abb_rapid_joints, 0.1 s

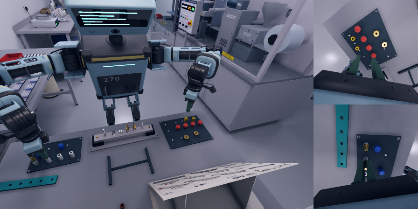R joints 124 67 -105 108 -90 82 -65, 471 -375 63, 0 0 -100, -97 -26 0, 7. L joints 134 66 -100 118 -81 92 -83, 433 319 152, 0 0 -100, 71 -70 0, 32. Torso joints 408. Base. Camera 947 -57 657, -73 27 -63, 30 95 6
T_ROB_R: MoveAbsJ [124.2,67.1,-104.6,107.6,-89.6,82.1,-64.7], vmax, fine, tool0;
T_ROB_R: g_MoveTo 7.3;
T_ROB_L: MoveAbsJ [133.6,65.6,-99.5,118.1,-80.8,92.3,-82.7], vmax, fine, tool0;
T_ROB_L: g_MoveTo 31.9;
Set_torso [408.3];
Set_base [0.0,0.0,0.0];

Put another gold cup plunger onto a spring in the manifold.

T_ROB_R: g_MoveTo 0.0;
